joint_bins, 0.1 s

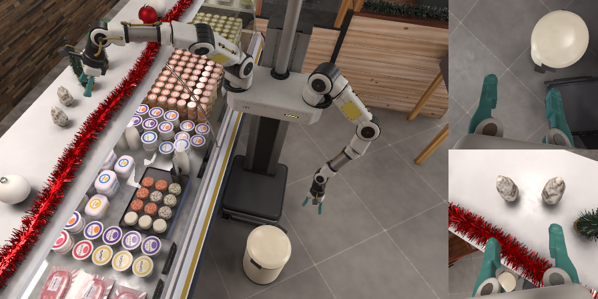R joints 27 41 -46 52 -144 -66 -14, 450 -628 1331, 35 -39 -85, -76 -65 -1, 71. L joints 68 111 21 89 -7 -28 -95, 315 299 650, 40 2 -92, -37 -91 -18, 71. Torso joints 792. Camera 1104 2 2007, -60 -13 -79, -24 97 3

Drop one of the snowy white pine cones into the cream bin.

124 126 128 137 129 142 126 250 128 128 128 128 128 128 128 252 128
